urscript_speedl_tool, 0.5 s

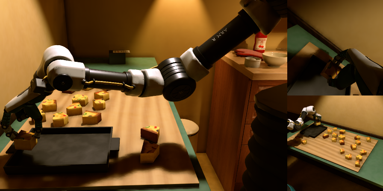R -317 355 628, -1 100 1, -100 -1 -4, 44, tips 15 16 124, 24 75 125, 6 75 125, -10 43 56, -22 42 51. Base. Camera 439, 0 36 93, 100 -1 0

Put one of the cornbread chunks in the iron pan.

speedl(in_tool([0.000, 0.001, 0.037, 0.00, 0.00, 0.00]), a=5)
rq_move(177)
set_thumb([0.000, 0.000, 0.000])
set_index([0.000, 0.000, 0.000])
set_middle([0.000, 0.000, 0.000])
set_ring([0.000, 0.000, 0.000])
set_little([0.000, 0.000, 0.000])
set_base([0.000, 0.000, 0.000])
